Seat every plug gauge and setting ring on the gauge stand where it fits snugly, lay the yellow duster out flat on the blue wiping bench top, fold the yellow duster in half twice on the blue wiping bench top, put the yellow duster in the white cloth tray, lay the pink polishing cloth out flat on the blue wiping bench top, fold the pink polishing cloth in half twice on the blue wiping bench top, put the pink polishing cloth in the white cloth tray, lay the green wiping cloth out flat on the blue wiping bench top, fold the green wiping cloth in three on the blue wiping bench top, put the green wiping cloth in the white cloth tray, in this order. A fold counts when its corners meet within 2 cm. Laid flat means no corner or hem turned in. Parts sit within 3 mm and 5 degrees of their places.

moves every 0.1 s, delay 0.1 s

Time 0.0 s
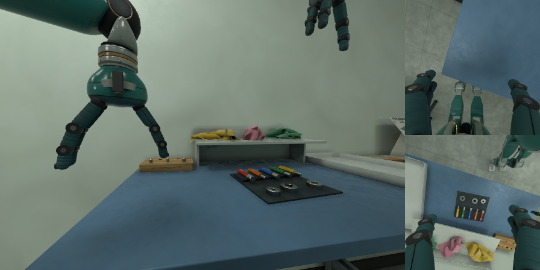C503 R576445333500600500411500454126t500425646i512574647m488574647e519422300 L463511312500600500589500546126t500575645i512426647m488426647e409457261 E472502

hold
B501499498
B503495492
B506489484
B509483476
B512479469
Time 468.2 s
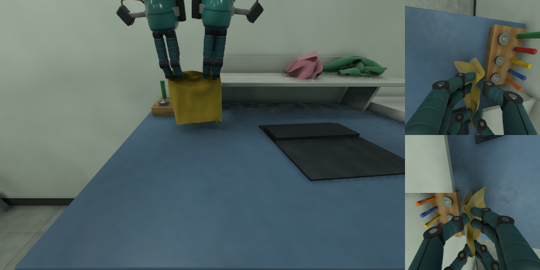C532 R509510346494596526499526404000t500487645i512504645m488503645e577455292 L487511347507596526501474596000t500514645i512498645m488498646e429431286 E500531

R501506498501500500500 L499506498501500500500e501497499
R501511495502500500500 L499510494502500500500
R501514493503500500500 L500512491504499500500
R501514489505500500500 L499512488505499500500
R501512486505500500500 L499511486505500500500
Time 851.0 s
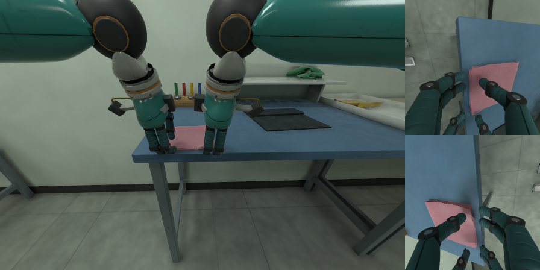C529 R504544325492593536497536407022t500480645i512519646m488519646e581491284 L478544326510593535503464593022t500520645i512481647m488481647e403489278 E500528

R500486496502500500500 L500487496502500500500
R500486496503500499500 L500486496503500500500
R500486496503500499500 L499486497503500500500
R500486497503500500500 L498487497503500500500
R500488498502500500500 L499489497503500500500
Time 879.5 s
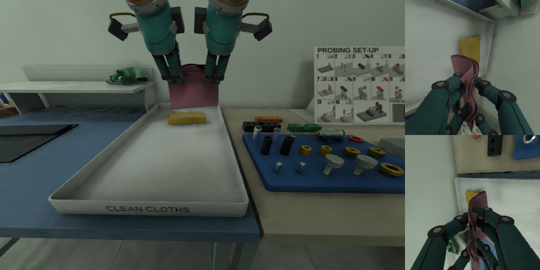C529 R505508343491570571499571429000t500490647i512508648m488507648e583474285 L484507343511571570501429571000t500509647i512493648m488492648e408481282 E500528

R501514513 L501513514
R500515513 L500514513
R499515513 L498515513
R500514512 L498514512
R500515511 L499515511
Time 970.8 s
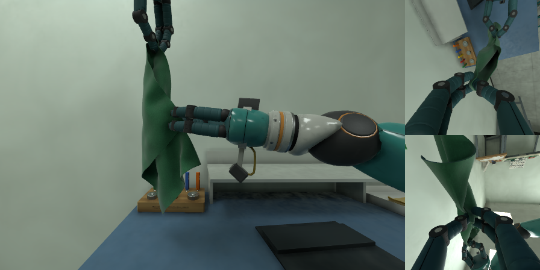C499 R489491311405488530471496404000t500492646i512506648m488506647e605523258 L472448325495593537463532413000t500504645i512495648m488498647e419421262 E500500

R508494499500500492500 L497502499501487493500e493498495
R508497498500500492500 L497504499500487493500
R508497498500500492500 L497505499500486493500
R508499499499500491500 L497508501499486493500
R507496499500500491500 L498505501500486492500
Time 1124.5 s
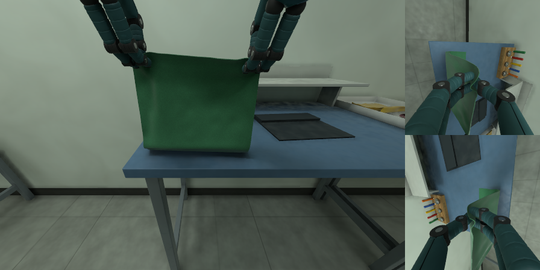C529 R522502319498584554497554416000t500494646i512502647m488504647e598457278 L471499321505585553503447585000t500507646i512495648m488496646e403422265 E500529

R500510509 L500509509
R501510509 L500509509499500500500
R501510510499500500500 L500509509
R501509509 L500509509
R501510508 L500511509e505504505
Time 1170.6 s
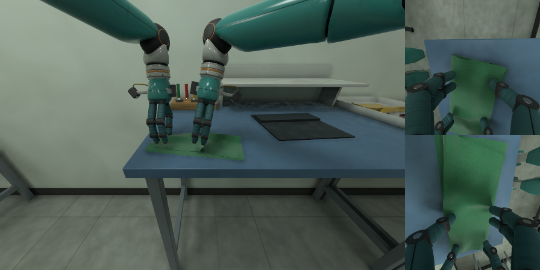C529 R499544333482596479495478403060t500460646i512538647m488538646e556482288 L472546337504597476505523597059t500539646i512462646m488463647e434466289 E500529

R512494497
R514496496499499498500
R514497495
R513498495499500498500
R514499494499500498500
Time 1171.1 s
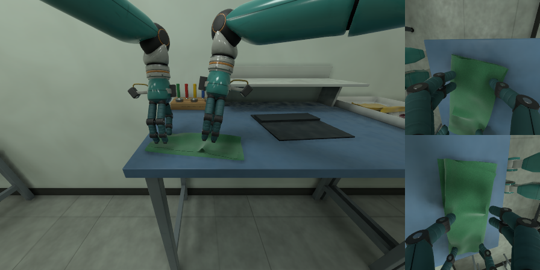C529 R505542331485596478495477403060t500460646i512538647m488538646e563481288 L472546337504597476505523597059t500539646i512462646m488463647e434466289 E500529

R514499494499499498500
R515499495
R515500495499500498500
R515501495499500498500e512496498 Lt500503500
R514501495499499498500
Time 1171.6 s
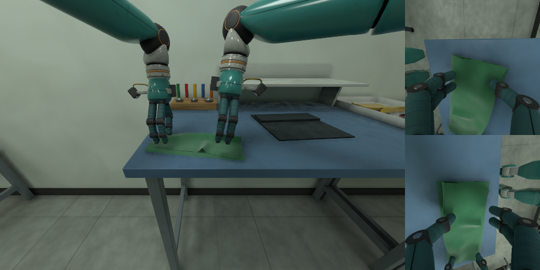C529 R513541328488597477494476403060t500460646i512538647m488538646e570481287 L472546337504597476505523597059t500539646i512462646m488463647e434466289 E500529

R514500495499499498500
R513503495499499497500 Lt500502500
R512504496499499497500
R509506498498500498500
R506507501499500499500
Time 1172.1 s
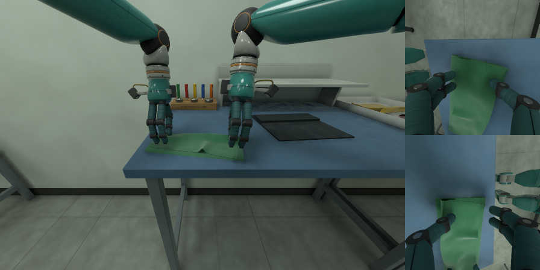C529 R520543325493597475495475403060t500460646i512538647m488538646e576480286 L472547337504597476505523597060t500540645i512462646m488463647e435466289 E500529

R502505501
Lt500502500
hold
hold
R501501502
R501501503 Lt500501501
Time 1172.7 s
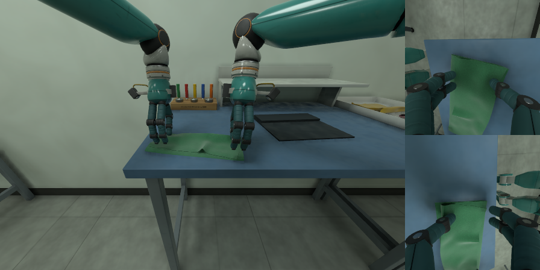C529 R521544326493597475495474403060t500460646i512538647m488538646e576481286 L472547337504597476505524597060t500540645i512462646m488463647e435466289 E500529

R501501504
R501501504
R501501504
R502501504
R501501504
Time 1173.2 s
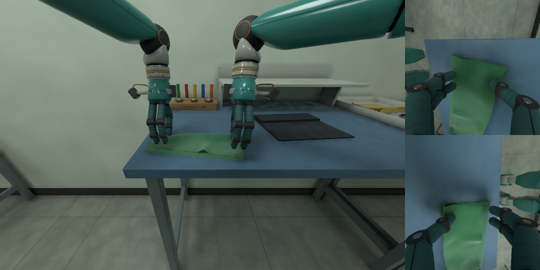C529 R522545328493597475495474403060t500460646i512538647m488538646e574481286 L472546337504597476505523597059t500539646i512462646m488463647e435466289 E500529

R501501505
R501501505 L500503499
R501501504
hold
hold
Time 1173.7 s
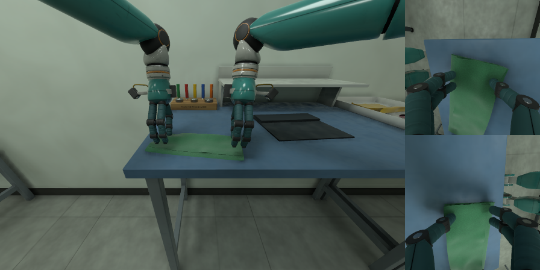C529 R522545330493597475495474403060t500460646i512538647m488538646e573481287 L472547337504597477505523597059t500539646i512462646m488463647e435466289 E500529

hold
R500501500
R501502500 Lt500502500
R501503499
R500503499
R500503499t500501500
R500503499
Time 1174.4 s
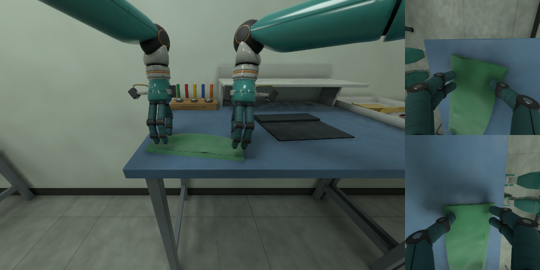C529 R523546329493597475495475403060t500460646i512538647m488538646e573482287 L472547337504597477505523597059t500539645i512462646m488463647e434466289 E500529

R500503500
hold
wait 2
R499499499t500499500 L500498499
R499495498 L500494498498501500500
R497490497498501500500 L500489497498502500500
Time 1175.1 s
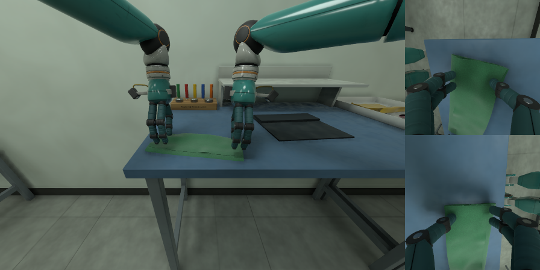C529 R522546329493597475495475403059t500461645i512538647m488538646e574482287 L472546336504597476505523597060t500540645i512462646m488463647e434466289 E500529

R495486495498502500500 L500486496498502500500t500499500
R493488493498502500500 L501487493498502500500
R491490493498503500500 L502489492497503500500
R490491493498503500500 L501491491497503500500t500499500
R490491493498503500500 L501493490497503500500
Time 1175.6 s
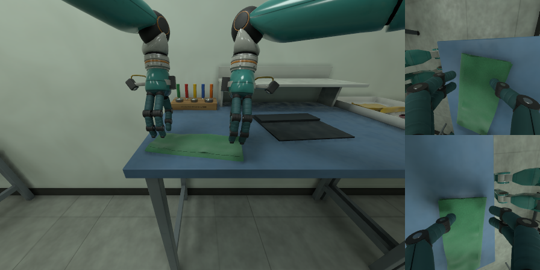C529 R520540326493596473491472404060t500461645i512538647m488538646e574479287 L473540333503596473509527596060t500540646i512462646m488463647e433462289 E500529

R492493494498503500500 L500494492497503501500
R494495496498502500500 L500495495
R496498498 L501497498499501500500
L500499499
hold
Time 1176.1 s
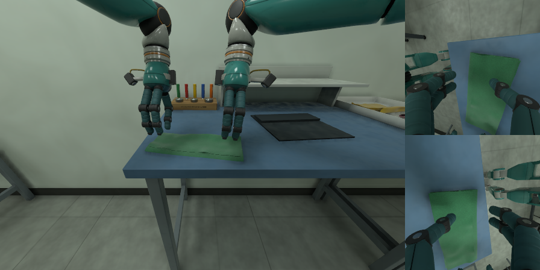C529 R516537324491595470487469406060t500461645i512538647m488538646e572478287 L473537330501595469513531594060t500540646i512462646m488463647e432460289 E500529

hold
hold
hold
hold
R501501500
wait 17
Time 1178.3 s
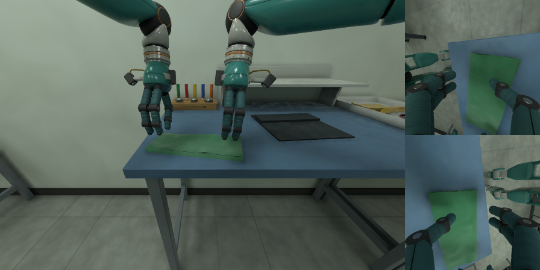C529 R516537324491595470487469406060t500461645i512538647m488538646e572478287 L473537330501595469513531594060t500540646i512462646m488463647e432460289 E500529

hold
R500503499500501501500 L500502500
R500506499 L500505500
R500507500 L500507501500501500500
R499507500 L500508501
R500508499 L500509500
R500509499500501499500e501501500 L500509500
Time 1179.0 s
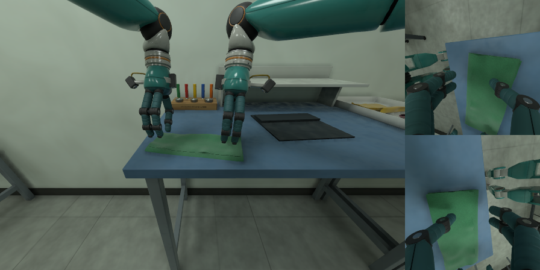C529 R515540323490595470487469406060t500461645i512538647m488538646e573480287 L473539330500595469514531594060t500540646i512462646m488463647e433462289 E500529

R500508499 L500508501500501500500
R500508499 L500508501
R500507499 L500507500e503501500
R499508499 L500507500
R500507500 L500507500
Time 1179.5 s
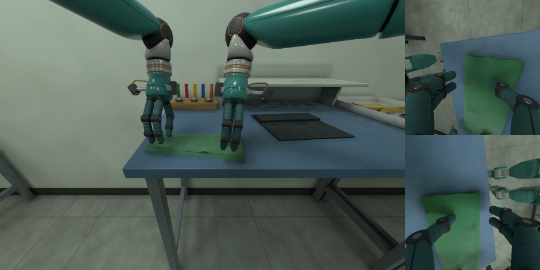C529 R515544323491595470486469406060t500461645i512538647m488538646e572482287 L473544330500595469515531594060t500540646i512462646m488463647e434465289 E500529

R500506501 L500507500
R500503501 L500504500
hold
hold
hold
R500501498 L500502495
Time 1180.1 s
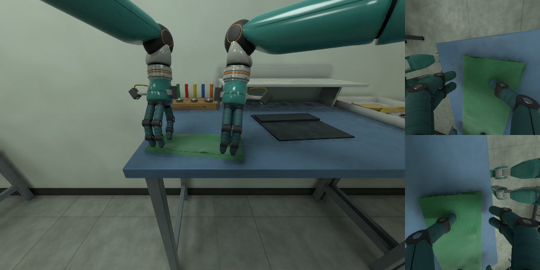C529 R515546323491595471486469406059t500462645i512538647m488538646e572483287 L473546330500595469515531594059t500539645i512462646m488463647e434466289 E500529

R501501495 L500502492499499500500
R501501493500498500500 L501502489499498500500t500501500
R501501492 L501502488499498500500
R501501492499498500500 L501502488499498500500
R501501492499498501500 L500502488499498500500
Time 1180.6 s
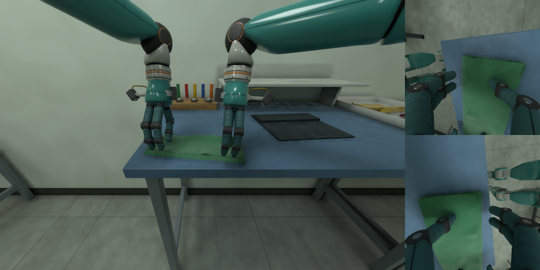C529 R516546321492595471487470405060t500461645i512538647m488538646e574483286 L473546327501595469513530594059t500539645i512462646m488463647e431464289 E500529

R501501492499498501500t500499501 L500502488499498500500t500501501
R501501491499498500500 L500501488499498500500
R501502491499498500500 L500501488499498500500e494494499
R501502491499498500500t500499500 L499502488499498500500
R502502491499498500500 L499502488499498500500
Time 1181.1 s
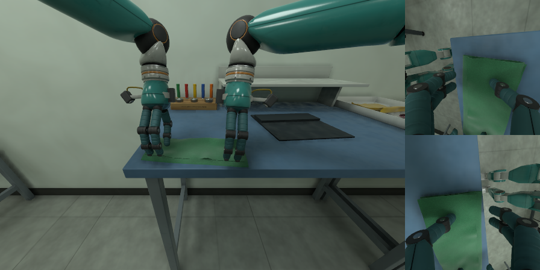C529 R516546317492595471491470405060t500461646i512538647m488538646e577483286 L474546321503595470509530595060t500539646i512462646m488463647e426461288 E500529

R502502491499498500500 L499502489499498500500
R501502492499498500500 L499502489498498501500
R501502492499498500500 L500503488498498501500
R501502491498498500500 L500503487499498500500
R501502491498498500500 L500503487499498500500
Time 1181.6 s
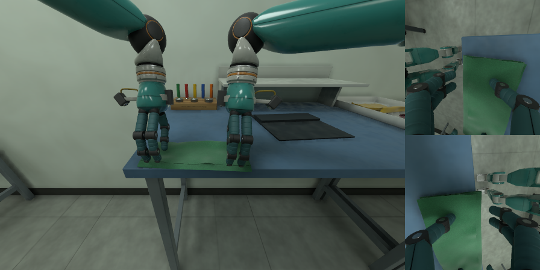C529 R517546313493595471495470405061t500460646i512538647m488538646e580483285 L474546315503595470506530595060t500539646i512462646m488463647e422458287 E500529

R501502491499498500500t500501500 L500503487499498500500
R501502491499498500500 L501503487498498500500e497496498
R501502491499498500500 L501502487498498500500
R501502492499498499500 L501502487498498500500
R501502493499498499500 L500502488499498500500
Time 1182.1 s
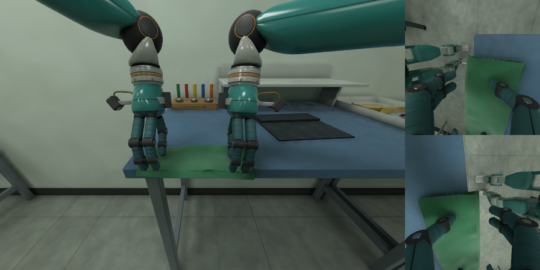C529 R517546308494595470498470405060t500461645i512538647m488538646e582484284 L474546309505595470502530595060t500539646i512462646m488463647e419456286 E500529

R501502494 L500502490
R501502496499499500500
hold
hold
Lt500500499
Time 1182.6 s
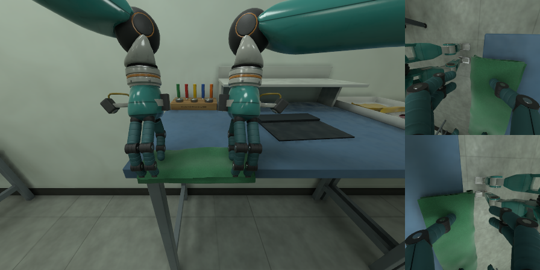C529 R517546306495595470500470405060t500461645i512538647m488538646e583484284 L475546306505595470501530595060t500539646i512462646m488463647e418455285 E500529

Rt500499501
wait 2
R500502499 Lt500500501
Rt500499500
L499500499
L499497499
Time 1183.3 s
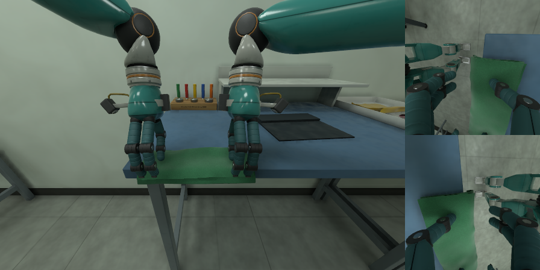C529 R517546306495595470500470405060t500461646i512538647m488538646e583484284 L475546306505595470501530595059t500539645i512462646m488463647e418455285 E500529

L497492499501499500500
L493488499505499500500
L490488498509500500500
L491491496513500500500e486477490
L494495494515500500500
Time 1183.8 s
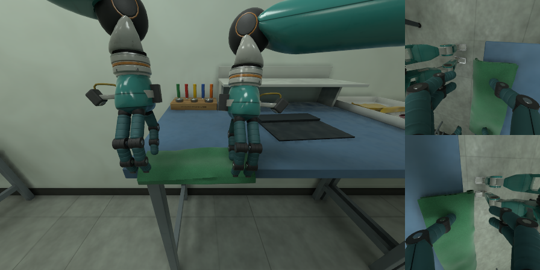C529 R517546306495595470500470405060t500461646i512538647m488538646e583484284 L471541305506598479500521598059t500539646i512462646m488463647e413450283 E500529

L497498493515500500500
L499498493515500500500
R500502499t500499500 L500498493515500500500
L501499492515500500500
L501499491516500500500e502486495
